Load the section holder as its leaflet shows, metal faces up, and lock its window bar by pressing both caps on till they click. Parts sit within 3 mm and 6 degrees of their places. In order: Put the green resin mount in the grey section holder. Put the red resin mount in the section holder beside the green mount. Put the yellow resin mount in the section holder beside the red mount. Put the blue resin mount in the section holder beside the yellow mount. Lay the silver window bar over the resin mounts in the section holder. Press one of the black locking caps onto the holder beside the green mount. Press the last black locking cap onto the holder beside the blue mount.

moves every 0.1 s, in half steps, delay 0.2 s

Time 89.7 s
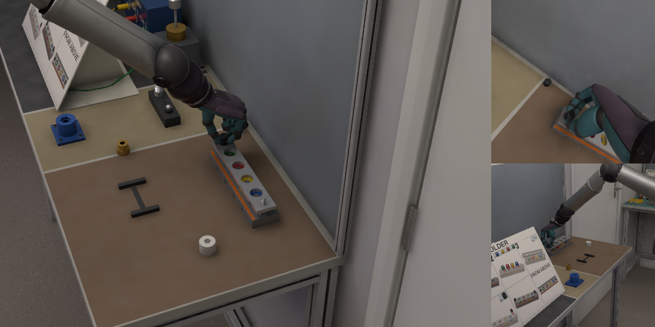C540 R492741560500600501592500539010t515533624i524559625m506557625r490543556l478542551e397636539

R499502497t501517495i498492498m499492497
Rt500506498i499497499m500497499
Rt500499500i500501500m500501500
R499496496t500497500i500503500m501504500
R499478496t500496500i500505500m500506500
R499456497t500487500i501516500m500518500r500498503l500498504
R501432503500498500500t500489500i500514500m500515500r500497504l500499503
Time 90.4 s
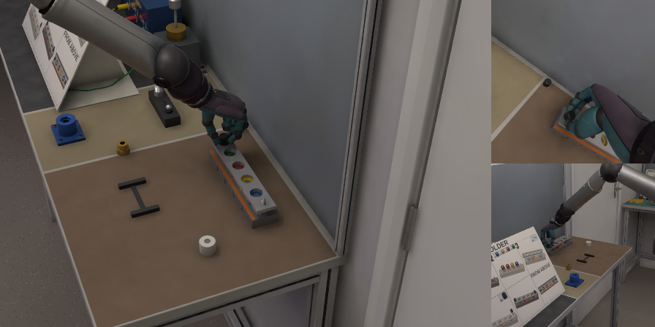C540 R492741560500600501592500539014t515531624i524561625m506558625r490543556l478542551e397636539

R500426511500492500500i500508500m500510500r500499505l501498506
R502440511500480500500t500498500m500502500r500499503l500499503
R504462514500468500500l500500503e517480470
R504480514500460500500r500500502l500500502e532486458
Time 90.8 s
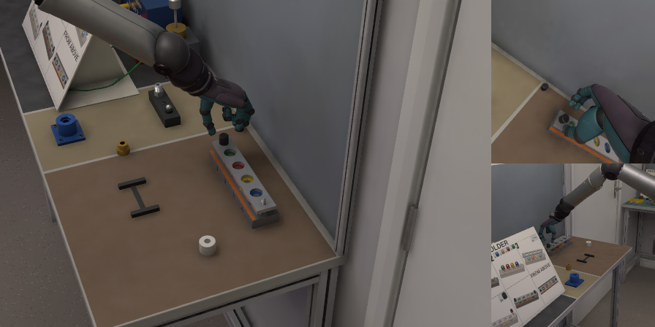C540 R492733561500600501592500540040t515519624i524575625m507575625r490541560l478540554e394632539

R505488517500460500500r500500502
R504492514500470500500r500500502
Rr500500502l501500501
Rr500500502
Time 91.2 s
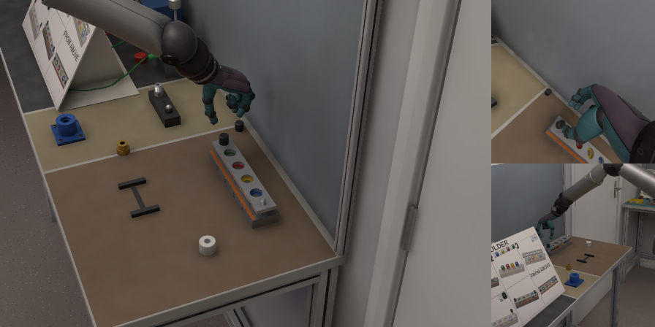C540 R493728563500600500582500557040t515519624i524574625m506575625r490541563l478540558e397629534

Rr500500502l500500501
Rl500499501
hold
Rt500499500i499501501m500499500
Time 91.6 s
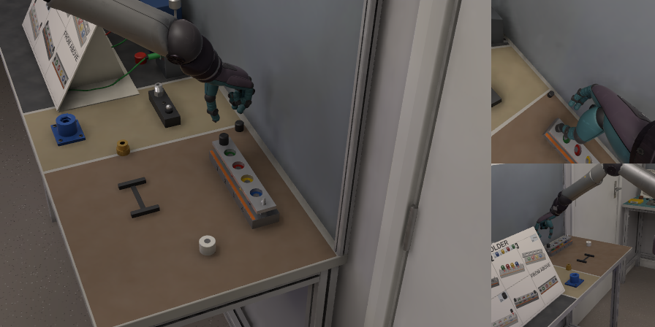C540 R493728565500600500578500563040t515519624i524574625m506575625r490540566l478539559e399630533

Rt500493501i498509502m499491496
Rt500482501i495520501m499476479
Rt500474499i494524499m499471459
Rt500476498i494522497m500480459
Ri498513497m500493474
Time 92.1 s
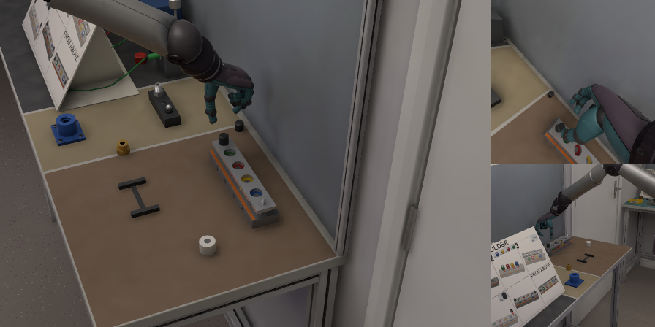C540 R493728565500600500578500562050t515508626i521588627m506556612r490540566l479539560e399630533

Ri498506498m501499489
Rm501500495
hold
R499498497501498498500t500506501i499494501
